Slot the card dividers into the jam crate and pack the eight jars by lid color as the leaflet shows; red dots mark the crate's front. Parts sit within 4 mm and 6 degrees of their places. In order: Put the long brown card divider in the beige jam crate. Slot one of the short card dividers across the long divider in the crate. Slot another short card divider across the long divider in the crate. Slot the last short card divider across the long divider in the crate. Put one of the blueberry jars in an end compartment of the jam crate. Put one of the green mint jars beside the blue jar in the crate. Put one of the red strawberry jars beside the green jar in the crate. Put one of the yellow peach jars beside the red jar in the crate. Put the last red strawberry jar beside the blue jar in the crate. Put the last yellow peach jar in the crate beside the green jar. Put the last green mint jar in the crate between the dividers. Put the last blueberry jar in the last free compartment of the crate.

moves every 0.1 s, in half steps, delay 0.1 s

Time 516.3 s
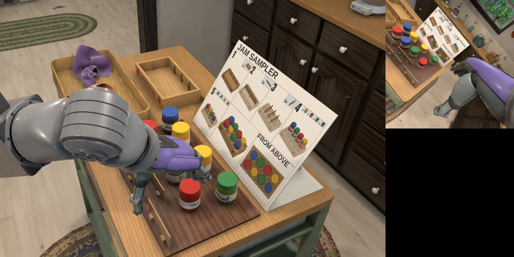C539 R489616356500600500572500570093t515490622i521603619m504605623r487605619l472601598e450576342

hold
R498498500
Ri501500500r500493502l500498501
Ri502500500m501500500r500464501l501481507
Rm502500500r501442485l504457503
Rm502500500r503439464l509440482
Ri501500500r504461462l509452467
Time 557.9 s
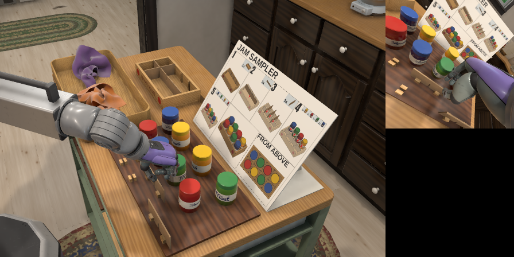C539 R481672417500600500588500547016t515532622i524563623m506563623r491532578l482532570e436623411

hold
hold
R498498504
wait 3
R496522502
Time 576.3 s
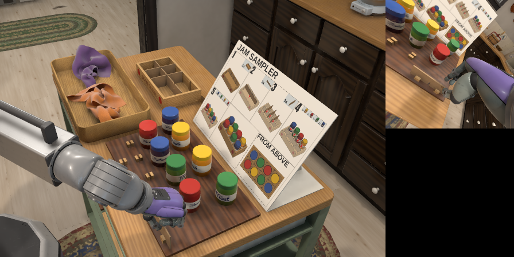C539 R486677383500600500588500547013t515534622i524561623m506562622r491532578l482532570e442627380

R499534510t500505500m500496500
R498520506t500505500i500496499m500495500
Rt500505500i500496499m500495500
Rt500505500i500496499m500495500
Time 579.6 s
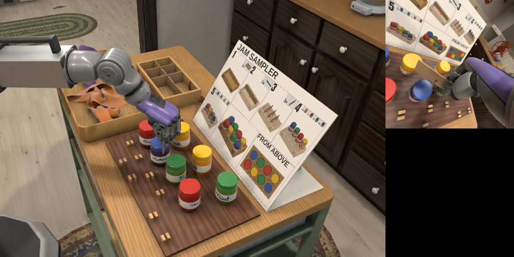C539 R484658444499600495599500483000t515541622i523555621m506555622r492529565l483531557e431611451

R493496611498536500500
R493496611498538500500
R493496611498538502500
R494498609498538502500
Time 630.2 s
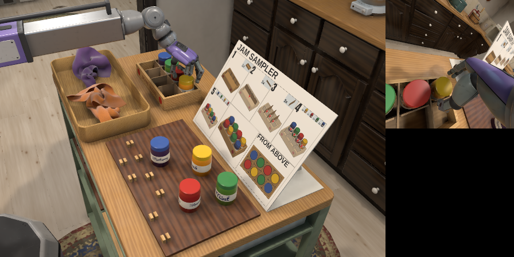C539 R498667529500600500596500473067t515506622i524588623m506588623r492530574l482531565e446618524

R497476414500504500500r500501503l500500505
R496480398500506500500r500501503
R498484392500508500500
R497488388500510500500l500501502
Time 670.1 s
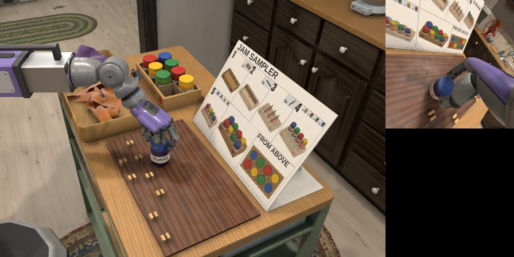C539 R479672448500600500593500462049t515515622i523579623m506579623r491531579l482532570e427623456

Rt500493500i500489500m500489500
Rt500500499i500499500m500498499r500500499
Rt500512498i500498500m500497498r501499496l501500497
Rt501524495i499497499m500496497l502499496
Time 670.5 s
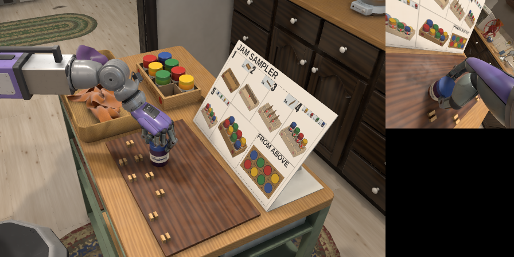C539 R480673448500600500593500462047t515513622i524575623m506575623r491531578l482532570e427624456

Rt501522496i499494499m500493498r500499496
Rt502523495i499487498m500486497r500499496l502500496
Rt501521495r500499496l501500496
R498496500r500499496l501499496
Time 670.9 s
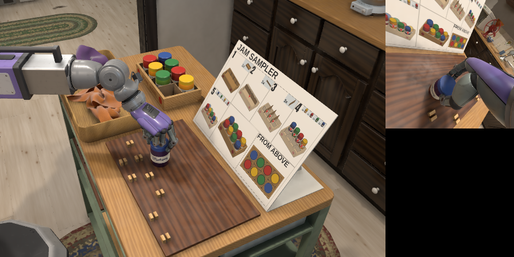C539 R479673448500600500593500462045t515516622i524575623m506575623r492530573l483531564e427624456

R498478500r500499496l501499496
R500458504r500499496l501500496
R501444512
R498442524t502521495r500499496l500500498
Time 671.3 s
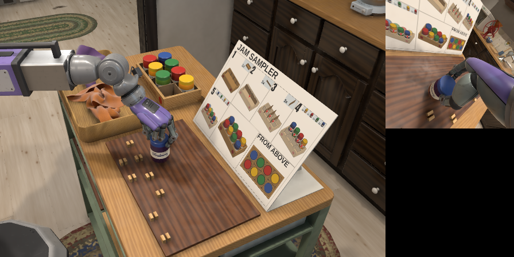C539 R480665450500600500593500462045t515515622i524575623m507575623r492529569l484531559e427618457

R499442540
R502446556r500500496l500500498
R504454574
R505464586
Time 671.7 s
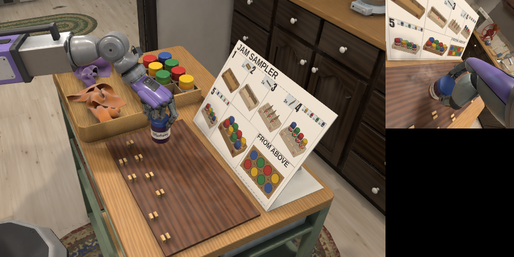C539 R480655460500600500593500462045t516515622i524575623m507575623r492528566l483531557e428609466

R506474598r500501497
R506482606
R505486612
R505490614
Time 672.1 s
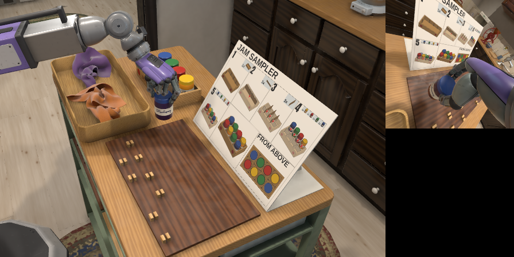C539 R481651484500600500593500462045t516515622i524575623m507575623r492529564l483531556e430606484

R507492612
R509496610
R506496606
R504498606
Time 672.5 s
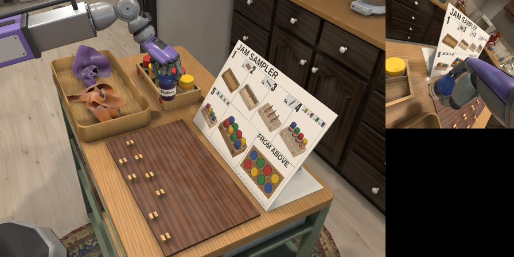C539 R483651508500600500593500462045t516515622i524575623m507575623r492529564l483531556e432605504

R503500596
R503502584
R501500562
R499498540
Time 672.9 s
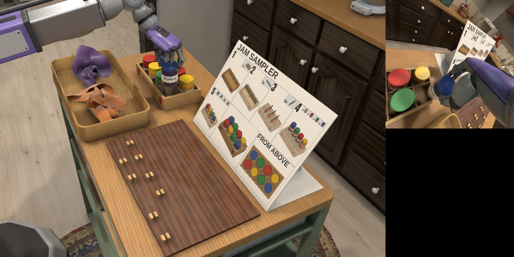C539 R484652524500600500593500462045t516515622i524575623m507575623r492529564l483531556e434606519

R499496518
R498496504
hold
hold
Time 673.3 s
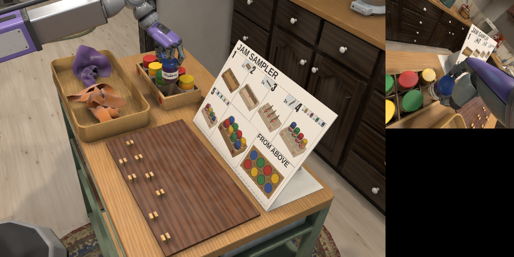C539 R484652525500600500593500462045t516515622i524575623m507575623r492529564l483531556e434605521

hold
hold
hold
R498496496
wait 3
R498516498
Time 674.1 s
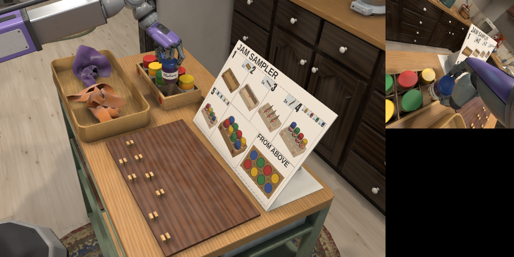C539 R484652525500600500593500462045t516515622i524575623m507575623r492529564l483531556e434605521

R498538500
R496556502
R496560502
R496558500
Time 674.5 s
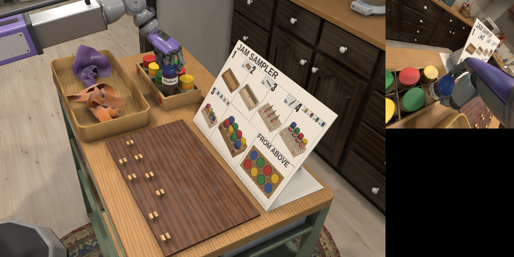C539 R483661525500600500593500462045t516515622i524575623m507575623r492529564l483531556e433615521

R496552500
R498540500
R498528498
hold
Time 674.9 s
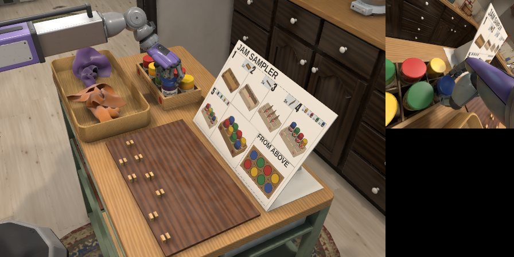C539 R483671525500600500593500462045t516515622i524575623m507575623r492529564l483531556e433623521

R498500498
hold
hold
R498502500t500511498i499494499m500493498r500500499
R498506500t499500500i500499500m500499500r500500499
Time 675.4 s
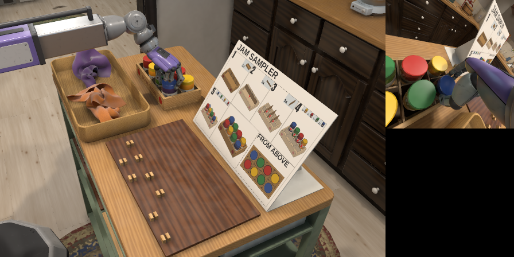C539 R483672525500600500593500462045t516515622i524575623m507575623r492529564l483531556e433623521

Rt500499500i500501500m500501500r499500500
R500502498r499500500
Rt500499500i500501500m500501500r500500499
Ri500501500m500501500r500500499
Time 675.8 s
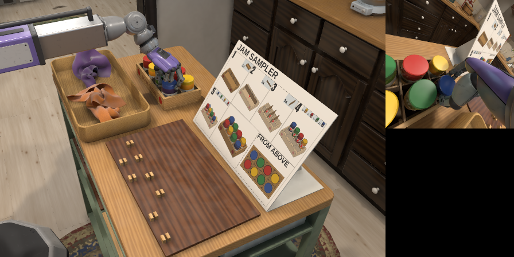C539 R483673526500600500593500462049t516513622i524577623m507577624r492529564l483531556e433624521

Rt500495500i500505500m500505500r500500501l500500501
Rt499492499i500509500m500510499r500500505l500500505
Rt499492499i499510500m500510499r499501510l500499507
R498486498t499497500l499501507
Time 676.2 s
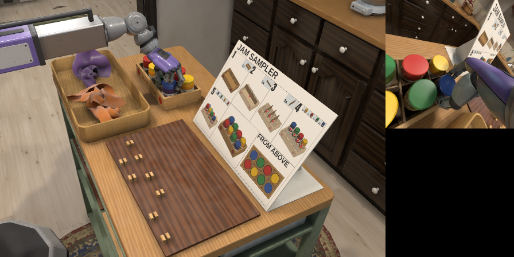C539 R483673526500600500593500462062t516507622i524584623m507584623r492529568l483531559e433624521

R498460498t500501500r499502506l500501505
R496436498r500502504l500502507
R492418499r500501503l500501506
R484418495
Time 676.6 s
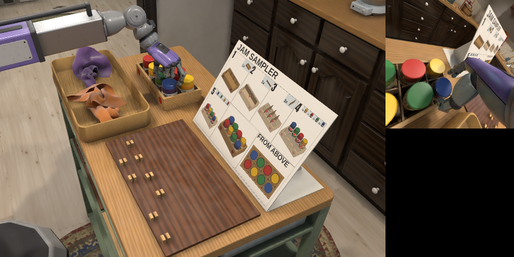C539 R482662525500600500593500462067t515507622i523589623m507588623r491531577l483532568e433614521

R471422490r500500501
R456432481l500501502
R438440473
R425448470
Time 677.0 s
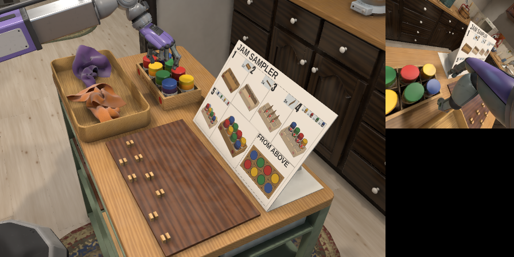C539 R476649523500600500593500462067t515507622i523589623m507588623r491531578l482532570e424602518

R419460468
R428472472
R444480478
R463488485
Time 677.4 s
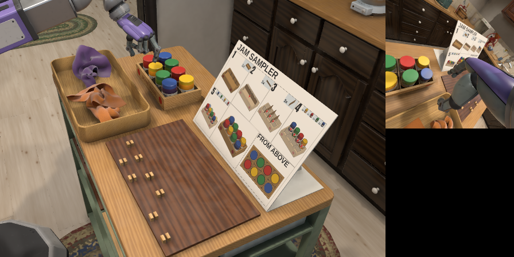C539 R460641517501600500593500463067t515507622i523589623m507588623r491531579l482532570e410598512

R481494491
hold
hold
hold
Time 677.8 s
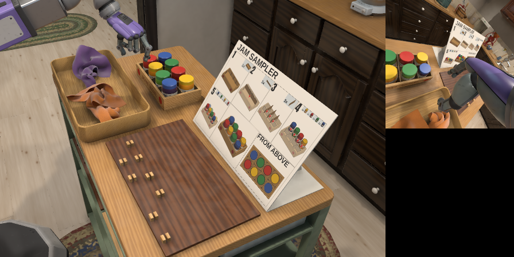C539 R457640516500600500593500462067t515507622i523589623m507588623r491531579l482532570e408597511

hold
hold
hold
hold
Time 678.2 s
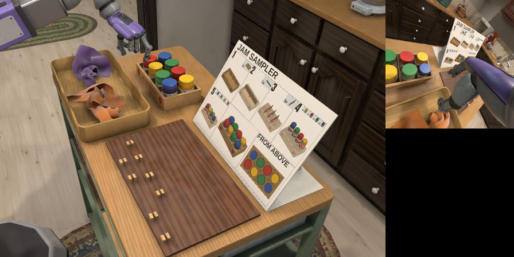C539 R457640516500600500593500462067t515507622i523589623m507588623r491531579l482532570e408597512

hold
hold
hold
hold
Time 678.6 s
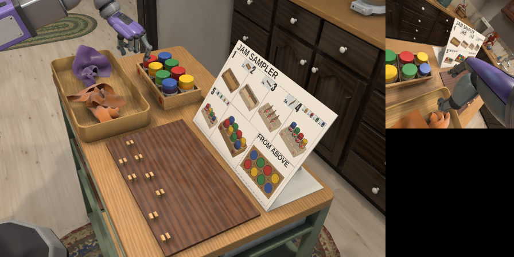C539 R457641516500600500593500462067t515507622i523589623m507588623r491531579l482532570e408597512

done
